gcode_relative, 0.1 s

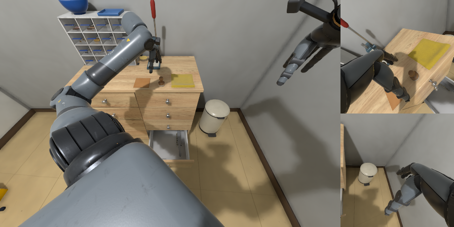R 566 24 1058, 0 0 -100, 100 0 0, 96, tips 17 -13 122, 29 106 124, 6 107 125, -18 107 121. L 469 538 921, -1 -4 -100, -87 -49 3, 96, tips 17 13 122, 29 -106 123, 6 -107 125, -18 -107 121. Camera 104 54 1245, 44 44 -78, 71 -71 0

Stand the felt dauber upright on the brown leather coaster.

T2 G91 G1 X7.2 Y-3.9 Z-8.4 A0.6 B-0.1 C0.6 S96.0
